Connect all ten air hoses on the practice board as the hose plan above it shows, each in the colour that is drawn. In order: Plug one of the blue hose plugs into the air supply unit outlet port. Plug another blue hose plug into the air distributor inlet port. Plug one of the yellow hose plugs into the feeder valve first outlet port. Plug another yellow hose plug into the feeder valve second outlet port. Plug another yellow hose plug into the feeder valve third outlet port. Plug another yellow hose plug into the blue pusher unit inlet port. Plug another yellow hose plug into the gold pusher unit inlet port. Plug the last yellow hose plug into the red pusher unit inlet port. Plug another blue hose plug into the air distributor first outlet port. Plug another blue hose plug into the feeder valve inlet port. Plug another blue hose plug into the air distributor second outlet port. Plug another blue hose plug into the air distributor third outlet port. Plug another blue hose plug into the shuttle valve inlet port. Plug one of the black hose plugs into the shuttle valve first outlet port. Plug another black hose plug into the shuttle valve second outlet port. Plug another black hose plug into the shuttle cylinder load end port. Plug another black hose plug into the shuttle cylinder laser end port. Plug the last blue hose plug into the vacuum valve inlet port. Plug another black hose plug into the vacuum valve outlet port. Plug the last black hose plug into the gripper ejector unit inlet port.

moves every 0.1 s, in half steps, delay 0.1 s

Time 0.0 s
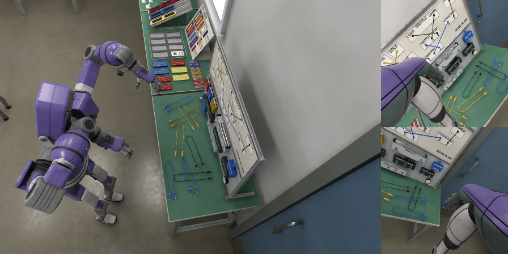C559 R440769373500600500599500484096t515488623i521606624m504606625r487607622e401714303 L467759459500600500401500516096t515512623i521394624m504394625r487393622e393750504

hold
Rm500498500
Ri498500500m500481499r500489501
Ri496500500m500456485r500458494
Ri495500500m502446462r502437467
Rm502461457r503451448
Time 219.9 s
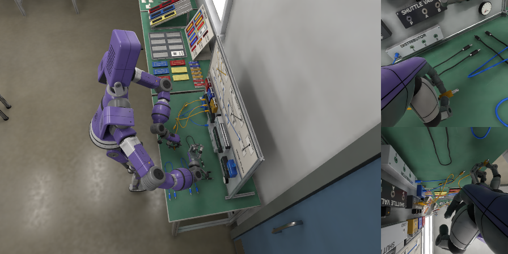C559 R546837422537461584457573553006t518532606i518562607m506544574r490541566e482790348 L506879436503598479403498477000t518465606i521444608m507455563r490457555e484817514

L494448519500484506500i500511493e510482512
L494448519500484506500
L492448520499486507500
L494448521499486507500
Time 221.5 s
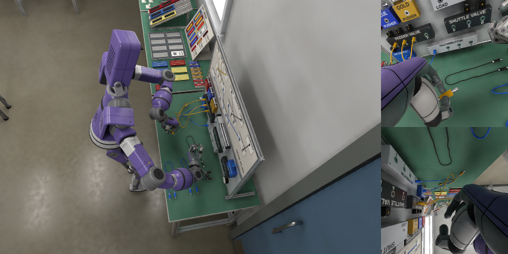C559 R546837422537461584457573553006t518532606i518562607m506544574r490541566e482790348 L502851447499597476415487450001t519466607i519444608m507454562r490457555e489806520

L503496508499496501500e505488507
L506488520499490501500e508472515
L514480535499482501500e510456525
L519476547497476503500e507452536
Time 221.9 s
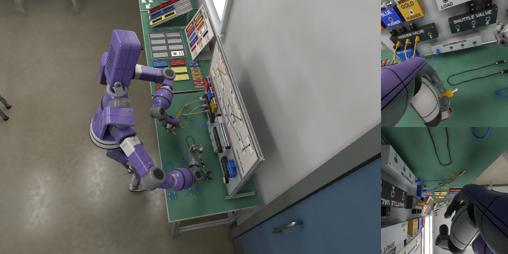C559 R546837422537461584457573553006t518532606i518562607m506544574r490541566e482790348 L504849451500597475418485444001t519466607i519444608m507454562r490457555e490800523

L519476556496472504500e503454544
L521474557497472503500e498456544
L522472556497472503500e493464543
L524474554497474503500e492460541
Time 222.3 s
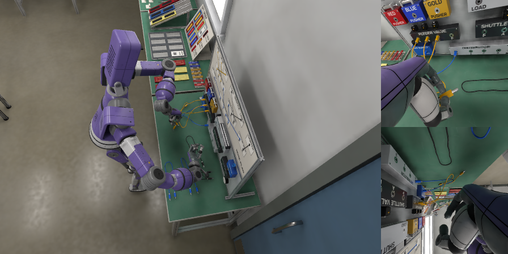C559 R546837422537461584457573553006t518532606i518562607m506544574r490541566e482790348 L508843463503596472432482429001t519466607i519444608m507454562r490457555e490791533

L522474556497472503500e492460541
L522468553497472503500
L521470551496472504500
L522472550497474503500e486464533
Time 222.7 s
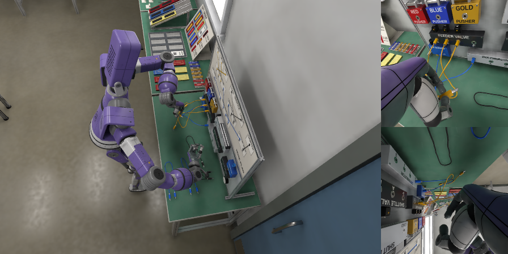C559 R546837422537461584457573553006t518532606i518562607m506544574r490541566e482790348 L513837473506595471447479418001t519466607i519444608m507454562r490457555e488786539

L528478550497474503500e487458529
L535482548496472502500
L542490546496472502500
L546494548496474502500
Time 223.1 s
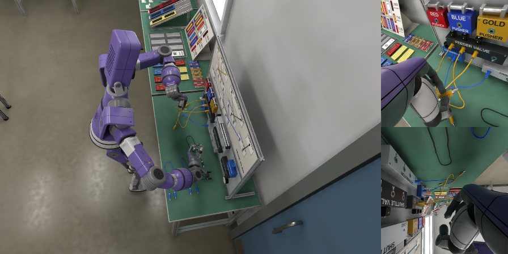C559 R546837422537461584457573553006t518532606i518562607m506544574r490541566e482790348 L521833485512595469468475409001t519466607i519444608m507454562r490457555e484780547

L547498546494474500500
L546502545494474500500
L547500543494472500500e495496509
L549498542494472500500i501505497
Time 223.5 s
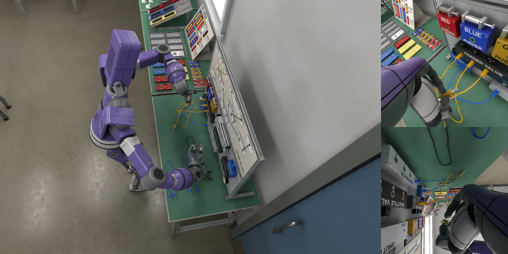C559 R546837422537461584457573553006t518532606i518562607m506544574r490541566e482790348 L530833494516593468484471406001t519466607i519444608m507454562r490457555e482780550

L550496540496474499500
L550498540496474499500t500494497i501506497
L553500537497474500500t500493496i501507496
L552502532499476499500t501492495i502508495
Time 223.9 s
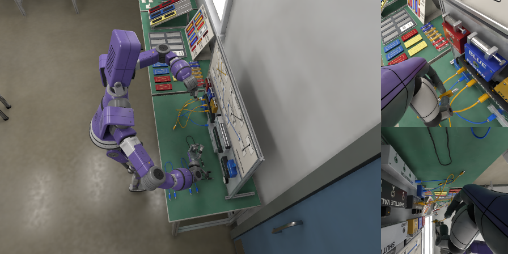C559 R546837422537461584457573553006t518532606i518562607m506544574r490541566e482790348 L543832504523592469506467406001t519466607i519444608m507454562r490457555e482780549

L545502522499480499500t501490495i502509495
L530502511500488500500t501489494i502510494
L517500508501494499500
L506500503t500490495
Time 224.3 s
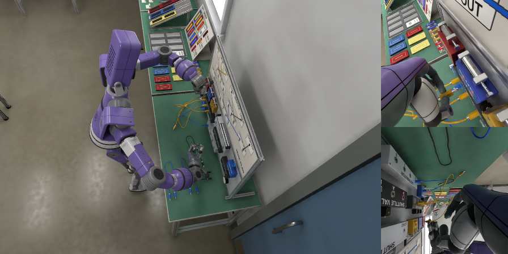C559 R546837422537461584457573553006t518532606i518562607m506544574r490541566e482790348 L550833508526592471515467407001t519465606i519445608m507454562r490457555e485781546

Lt500493496i501506496
Lt500496498i501504498
hold
hold
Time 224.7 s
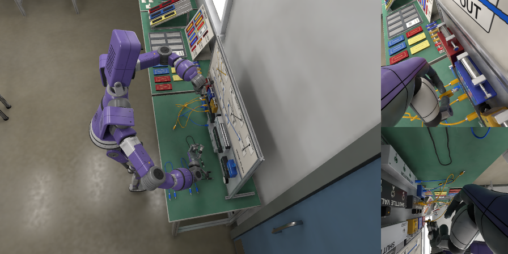C559 R546837422537461584457573553006t518532606i518562607m506544574r490541566e482790348 L550833508527592471515467407001t519466606i519445608m507454562r490457555e485781546

hold
hold
hold
L504500501
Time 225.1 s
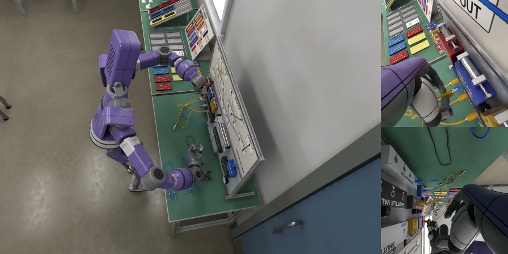C559 R546837422537461584457573553006t518532606i518562607m506544574r490541566e482790348 L550833508527592471515467407001t519466606i519445608m507454562r490457555e485781546

L507500501
L509500502
L509500502
L510500501
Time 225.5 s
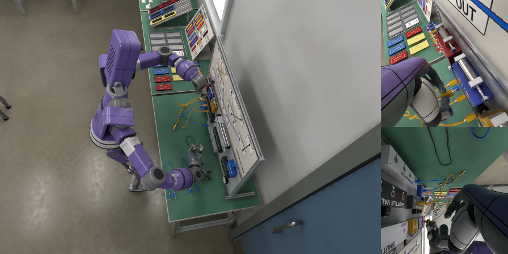C559 R546837422537461584457573553006t518532606i518562607m506544574r490541566e482790348 L552833508527592471515467407001t519466606i519445608m507454562r490457555e485781545

L510498501
Le503492497
hold
hold
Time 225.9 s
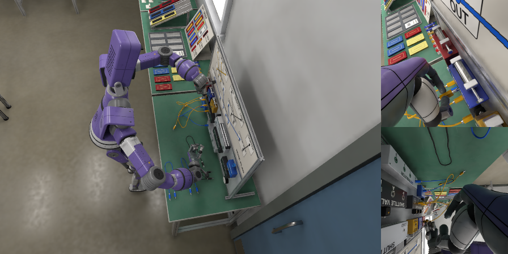C559 R546837422537461584457573553006t518532606i518562607m506544574r490541566e482790348 L553832508527592472515467407001t519466606i519445608m507454562r490457555e486780544

hold
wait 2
L503500500
L504500501
L506500500
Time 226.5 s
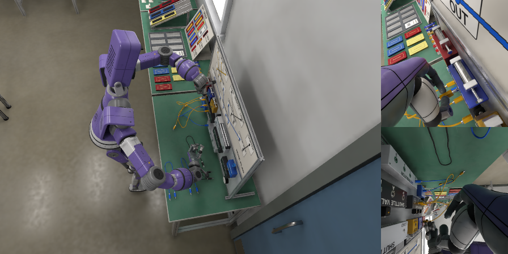C559 R546837422537461584457573553006t518532606i518562607m506544574r490541566e482790348 L554832508527592471515467407001t519466606i519445608m507454562r490457555e486780544

L506500500
L504500501
L504498501
hold
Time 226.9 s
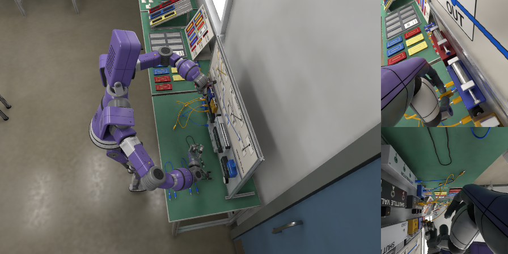C559 R546837422537461584457573553006t518532606i518562607m506544574r490541566e482790348 L554832508527592471515467407001t518466606i519444608m507454562r490457555e486780543

Lt500495498i501505497
Lt500494497i501506496
Lt500493496i501507495
Lt500492496i501508495
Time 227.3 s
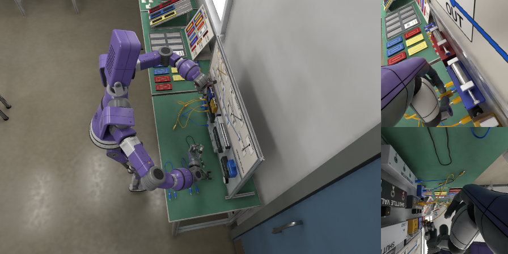C559 R546837422537461584457573553006t518532606i518562607m506544574r490541566e482790348 L554832508527592471515467407001t518466606i519444608m507454562r490457555e486780543

Lt501493496i502507496
Lt501492496i502508495
Lt501490495i502509494
L504500501t501484491i502515490m500501501r500500501
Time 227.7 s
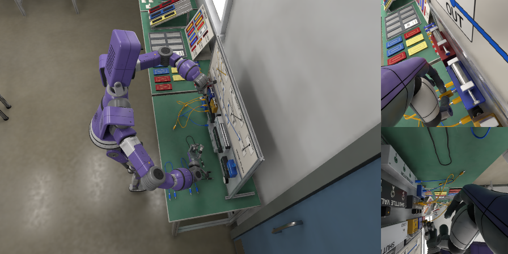C559 R546837422537461584457573553006t518532606i518562607m506544574r490541566e482790348 L554832509527592471515467407001t518465606i520444608m507454562r490457555e486780543

L507500501t502477485i504521484
L510500501t503477485
L513500501t504476484i505522483
L511500500r500500499
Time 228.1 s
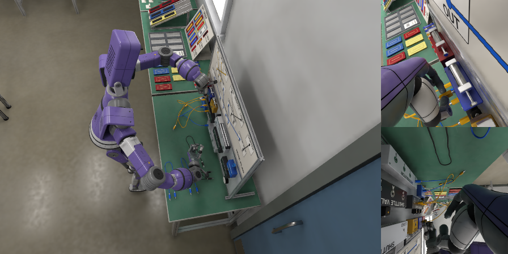C559 R545837422537461584457573553006t518532606i518562607m506544574r490541566e482790348 L555832509527592471515467407000t518465607i519444608m507455563r490457556e486780543

L510500501500500497500
L513500501
L514500502
L517500502
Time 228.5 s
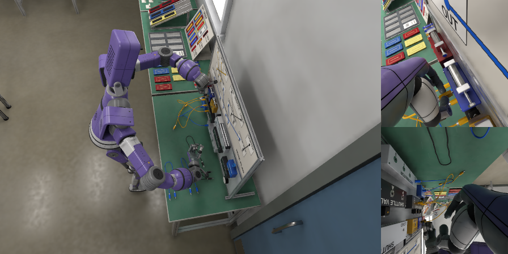C559 R545837422537461584457573553006t518532606i518562607m506544574r490541566e482790348 L556832509528592471515466407000t517465607i519444608m507455563r490457555e487780542

L516500501
L513500501
hold
hold
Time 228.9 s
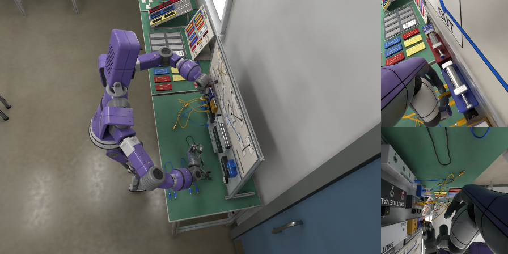C559 R545837422537461584457573553006t518532606i518562607m506544574r490541566e482790348 L557832509528592471515467407000t517465607i519444608m507455563r490457555e487780542

hold
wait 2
L508500500
L507500498
L504500498
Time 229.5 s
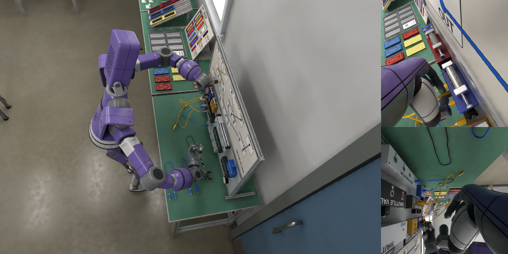C559 R545837422537461584457573553006t518532606i518562607m506544574r490541566e482790348 L557832509528592472515467407000t517465607i519444608m507455563r490457555e487780542

L501500499
L500500497
L496500496500500500500
hold
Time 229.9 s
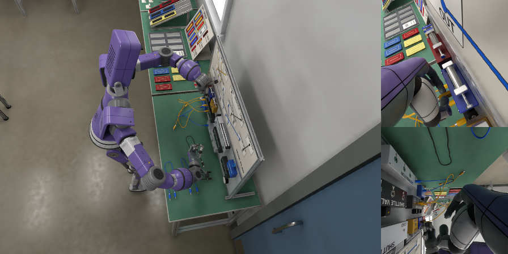C559 R546837422537461584457573553006t518532606i518562607m506544574r490541566e482790348 L557832509528592472515466407000t517465607i519444608m507455563r490457555e487780543

hold
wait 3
L499500499
L499502499t503481488i504517488
Lt501493497i501507497
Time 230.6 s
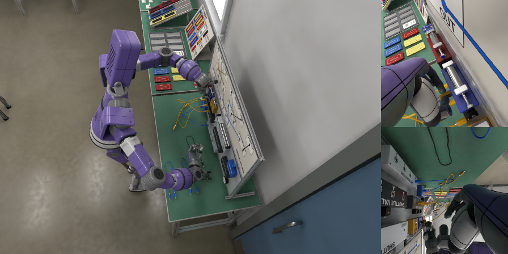C559 R546837422537461584457573553006t518532606i518562607m506544574r490541566e482790348 L557832509528592471515466407000t518465607i519445608m507455563r490457555e487780543

Lt500501500i500499500
hold
Lt500502500i500498500
Lt500503500i500498500
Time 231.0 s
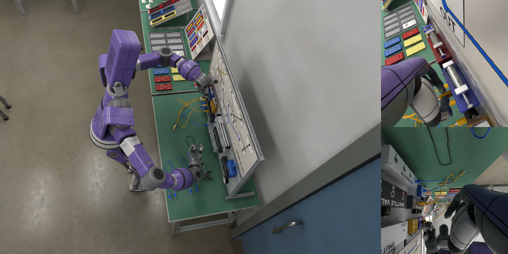C559 R546837422537461584457573553006t518532606i518562607m506544574r490541566e482790348 L557832509528592471515466407002t518466607i519443608m507455563r490457555e487780543

Lt500506500i499493500m500500502r500501502
Lt500506500i499492499m500501506r500501505
Lt500502500i499495500m500502507r500503506
Lt500499500i500499500m500501507r500502506
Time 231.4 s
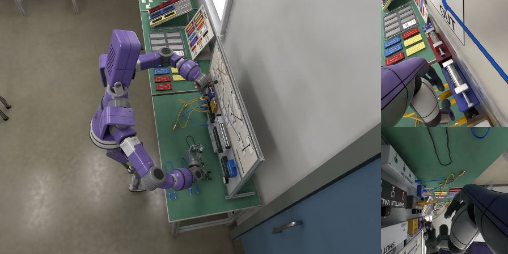C559 R546837422537461584457573553006t518532606i518562607m506544574r490541566e482790348 L557832509528592471515466407011t518472607i518436607m507456567r490458559e487780542

Lm500500505r500501505
Lr500500504
Lm500499502
hold
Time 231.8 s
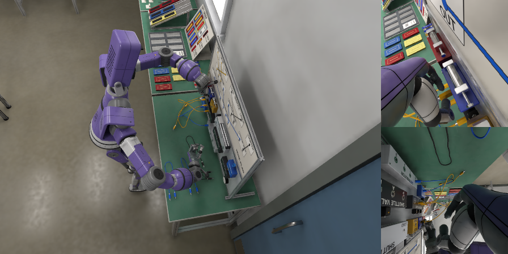C559 R546837422537461584457573553006t518532606i518562607m506544574r490541566e482790348 L557832509528592471515466407009t518470607i518436608m507457573r490460566e487780542

hold
L481496497500502500500
L463488490500504500500
L448472482500512500500e481484529
L441458476500522500500
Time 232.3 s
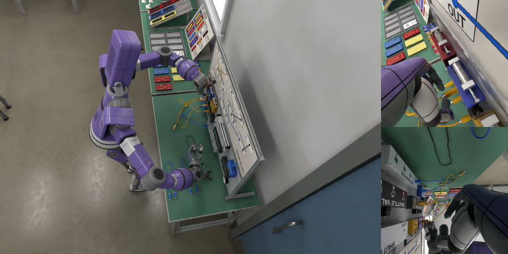C559 R546837422537461584457573553006t518532606i518562607m506544574r490541566e482790348 L551830507528592471512466407009t518470607i518436608m507456574r490460566e484778547

L448464474503528500500
L456478471504530501500
L462492468506530500500
L462498465506532500500
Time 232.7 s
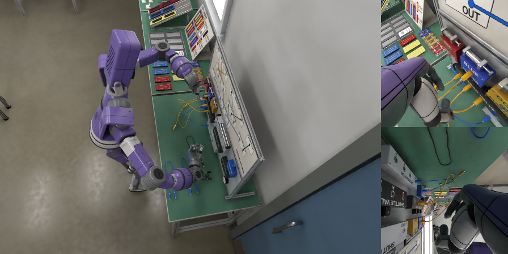C559 R546837422537461584457573553006t518532606i518562607m506544574r490541566e482790348 L540824501522592468493469405009t518470607i518436608m507456574r490460566e482776550

L462502465506532500500
L462502465506532500500t500501500e500492500
L463504463507534498500
L466502466507532498500
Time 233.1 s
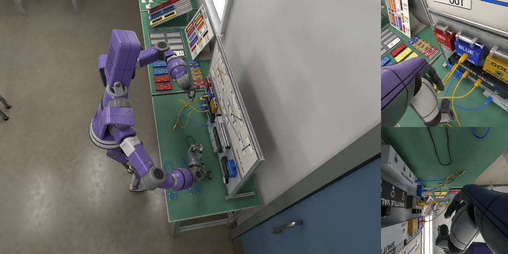C559 R546837422537461584457573553006t518532606i518562607m506544574r490541566e482790348 L532824493515594468469474409010t518471607i518436608m507456574r490460566e481775551

L463504466507532501500
L462504468506530500500i500499500
L460502469507532498500
L460502469507532498500
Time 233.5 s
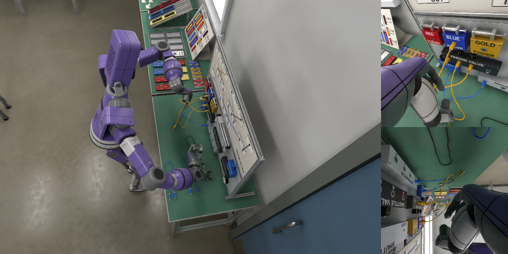C559 R546837422537461584457573553006t518532606i518562607m506544574r490541566e482790348 L524825487509595470451478416010t518471607i518436608m507456574r490460566e482775550

L463504469506532500500
L466512472506532500500e504496496
L469524480504532498500
L471536487504532498500
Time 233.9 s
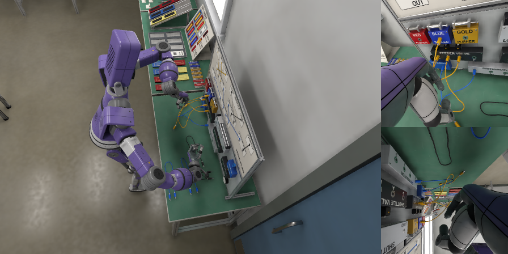C559 R546837422537461584457573553006t518532606i518562607m506544574r490541566e482790348 L515827480503596474429483431011t518471607i518435608m507456574r490460566e483775549

L473544491504532498500
L476544491504530498500
L475544488504532498500
L474546487504532498500
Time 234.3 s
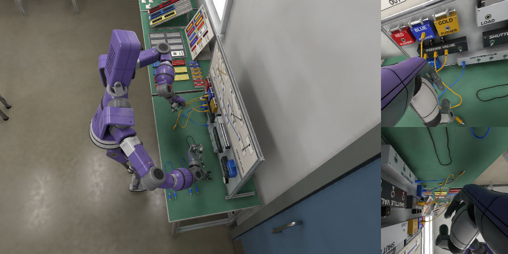C559 R546837422537461584457573553006t518532606i518562607m506544574r490541566e482790348 L510835478499597477416486448011t518471607i518435608m507456574r490460566e482779550

L474546490503532497500e493516507
L477546490503532497500
L480544490504532498500
L480546490504530498500t500501500i500499500
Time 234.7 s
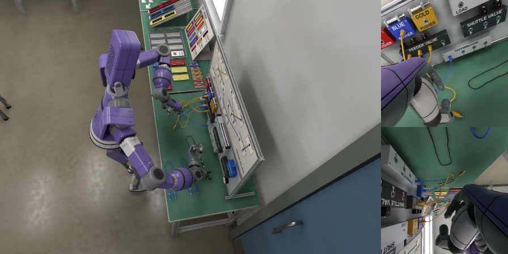C559 R546837422537461584457573553006t518532606i518562607m506544574r490541566e482790348 L504845475495598481405489470011t518471607i518435608m507456574r490460566e480783552

L477548490504532498500
L478544491503530497500
L483532495501522499500
L487520499500514500500
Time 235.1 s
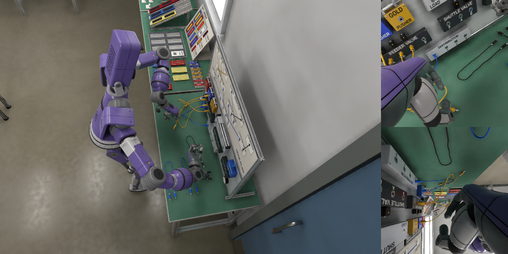C559 R546837422537461584457573553006t518532606i518562607m506544574r490541566e482790348 L499855473492599485401491492012t518472607i518434608m507456574r490460566e479788552

L494510500500508500500
hold
hold
hold
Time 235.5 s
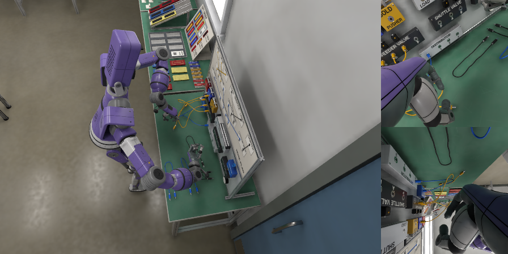C559 R546837422537461584457573553006t518532606i518562607m506544574r490541566e482790348 L498858473492599486400492499012t518472607i518434608m507456574r490460566e478789553

L503510503501504499500e500496500
L507522507503508497500
L510536512504514496500
L513544515504518496500
